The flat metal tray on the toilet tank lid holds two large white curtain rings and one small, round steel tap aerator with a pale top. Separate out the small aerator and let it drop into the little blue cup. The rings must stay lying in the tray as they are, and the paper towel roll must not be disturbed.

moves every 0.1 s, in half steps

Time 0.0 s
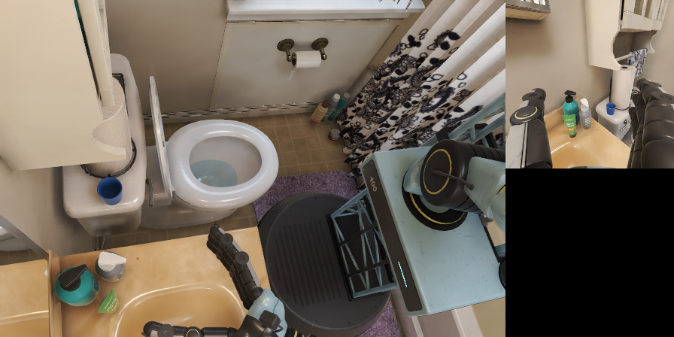C564 R509678275414509550551511585152t500408676i530590678m500590678r470590678e626571246

hold
Ri500503499r500503499
Ri500513494r500513494
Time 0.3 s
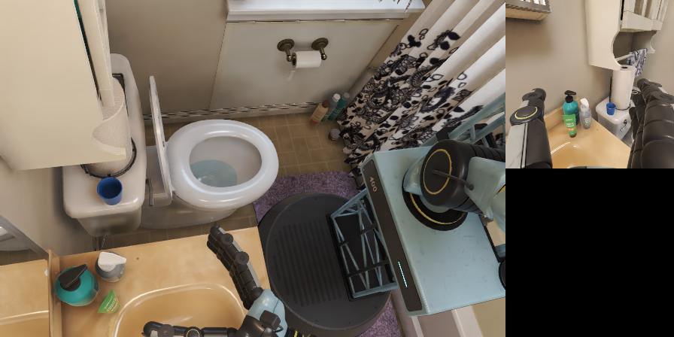C564 R509678275414509550551511585152t500408676i530592678m500590678r470592678e626571245

Ri500520490r500520490
Ri500527483r500527483
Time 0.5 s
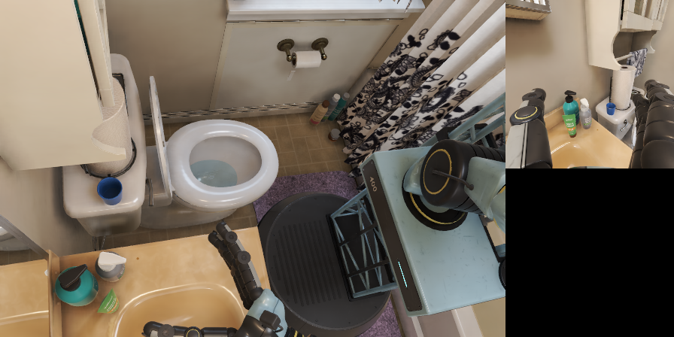C564 R509677275414509550551511585152t500408676i530606671m500590678r470606671e626571245

Ri500521485r500521485
Ri500514489r500514489
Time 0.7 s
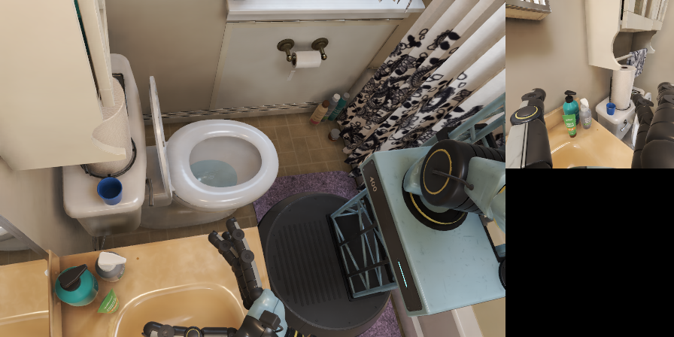C564 R509677275414509550551511585152t500407676i530618663m500590678r470618663e626571245

Ri500507494r500507494
hold
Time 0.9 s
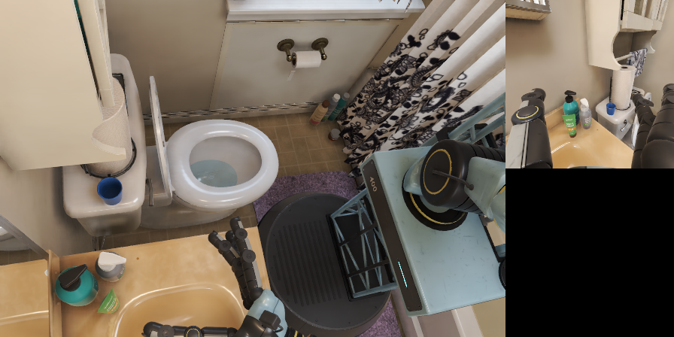C564 R509677275414509550551511585152t500407676i530624658m500590678r470624658e626571245

hold
R499502513495506503500t500504500m500497500
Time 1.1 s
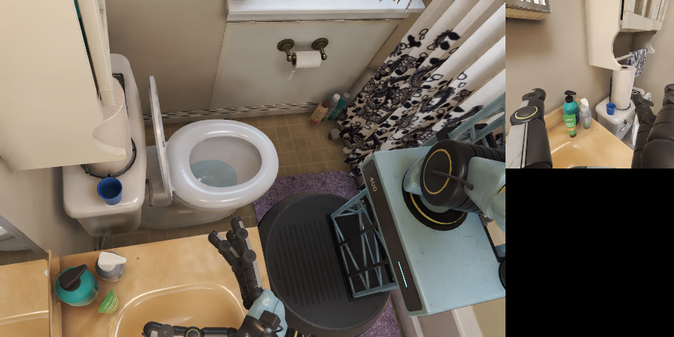C564 R509678275414509550551511585152t500408676i530624657m500590678r470624657e626571246

R499506531486514504500t500507500m500493500
R500512554475524507500t500510500m500490500
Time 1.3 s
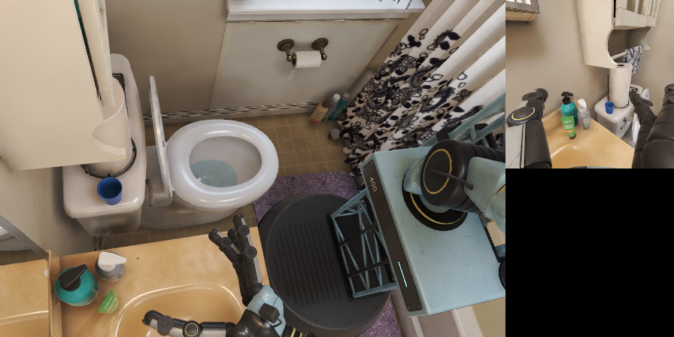C564 R509678279417511555556517581148t500413676i530625657m500584679r470625657e625571246

R500516575467534510500t500510499m500490499
R499520591461542516500t500510499m500490499
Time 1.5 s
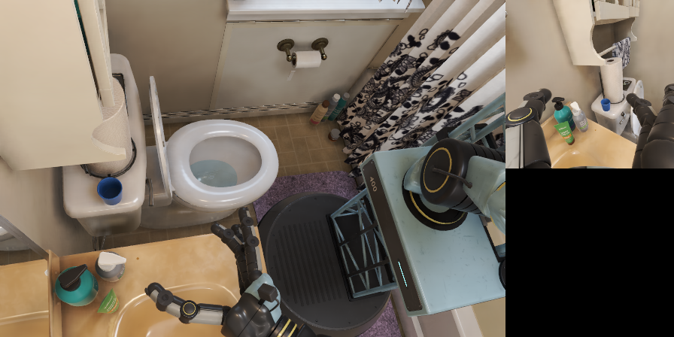C564 R510680285422513561562526574138t500418676i530625657m500579678r470625657e622571247

R498524601457548518500t500508500m500490500
R501526606456552519500t500506500m500490500
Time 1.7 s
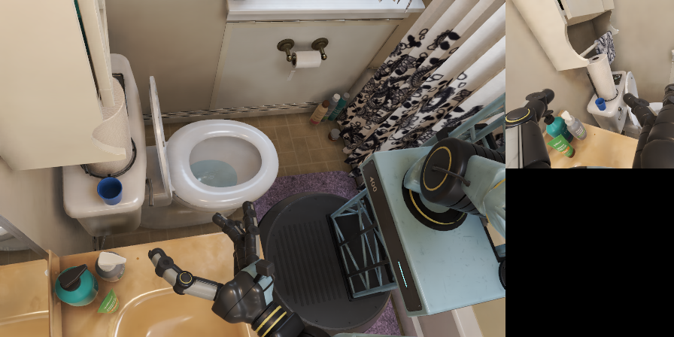C564 R510683298434520573572544553124t500424676i530625657m500571678r470625657e617571248

R502524609454554521500t500506500m500489500
R502526609456554522500t500507500m500489500
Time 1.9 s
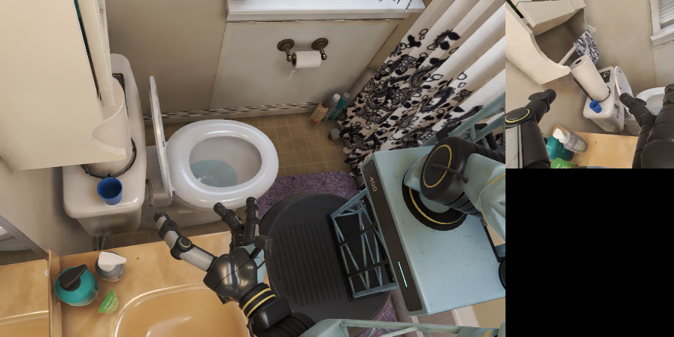C564 R510686309447527580576557531114t500427676i530625657m500564678r470625657e611570251

R499526609456554522500t500508500m500489500
R500526608459554522500t500508500m500489500e440488543
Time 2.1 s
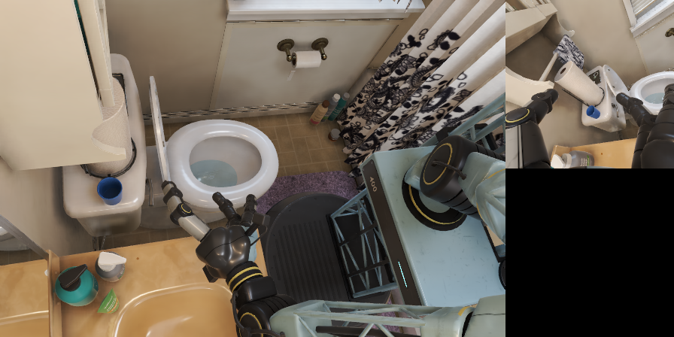C564 R511689320459535584574566508103t500432676i530625657m500558678r470625657e605569255

R500524608460556523500t500508500m500489500
R501522606463556526500t500509499m500489500
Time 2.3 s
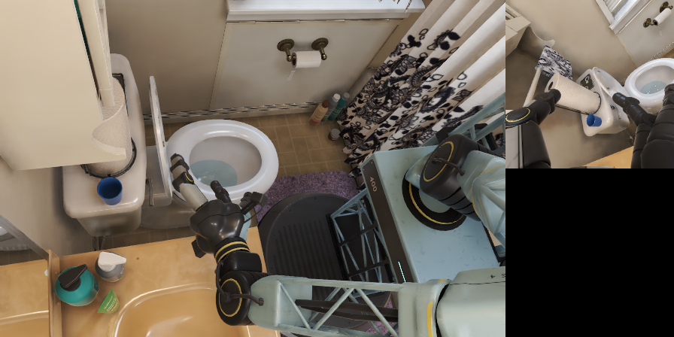C564 R511691331473543586568572485092t500436676i530625657m500551678r470625657e599568259

R500522608462556528500t500509499m500489500
R500524608463556529500t500509500m500488500
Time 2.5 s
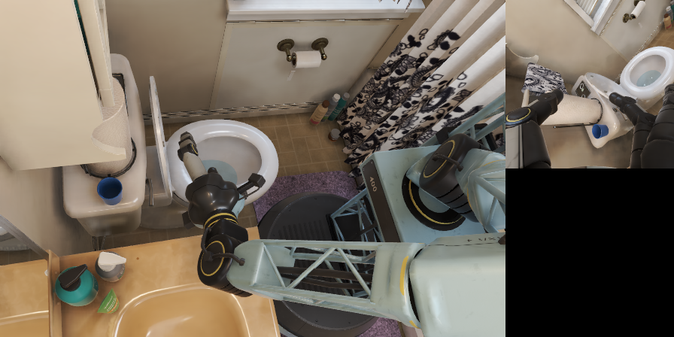C564 R512694342485552584555575463080t500441676i530625657m500544678r470625657e592567265

R499524603466556529500t500509500m500488500
R500524599468556530500t500509500m500488500
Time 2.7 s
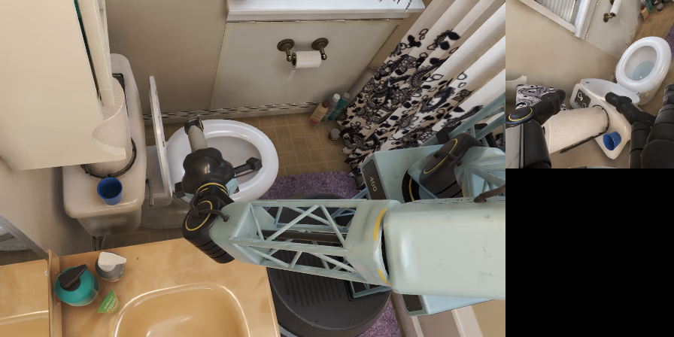C564 R512697352495560580538575446068t500446676i530625657m500537678r470625657e586566272

R500522599468558530500t500510500m500488500
R500520599470558530500t500511500m500495500
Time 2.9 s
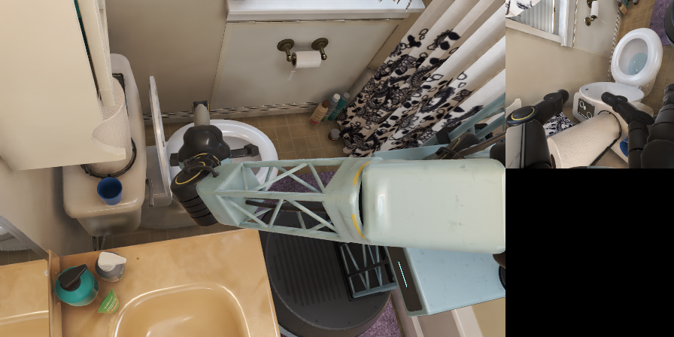C564 R512699362504568573517571432055t500452676i530625657m500530678r470625657e581565280

R497522596473556530500t500512500m500495500
R495522590475556531500t500512500e456496579
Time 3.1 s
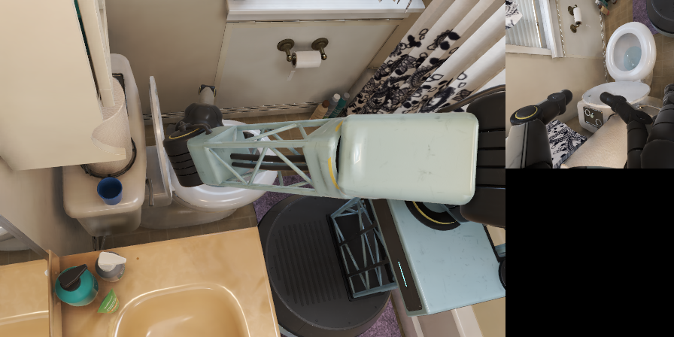C564 R512702371510575565495566425047t500458676i530625657m500528678r470625657e575564288

R495520587476556532500t500512500e459498579
R492520587476556532500t500508500e460502574
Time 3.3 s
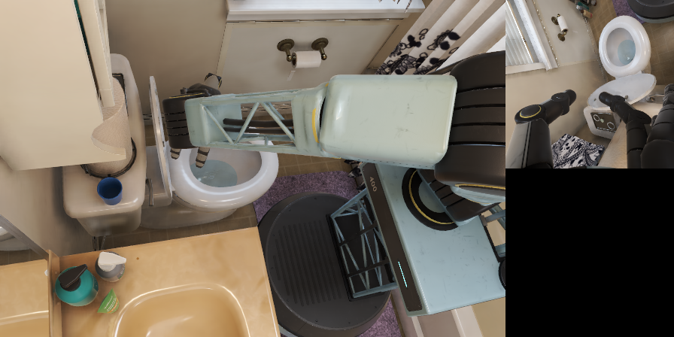C564 R512704380513581557473558423039t500465676i530625657m500527678r470625657e571564296

R489522584478556531500t500504499i500498502m500491498r500498502
R487522580478556531500t500501500i500500501m500499500r500501500
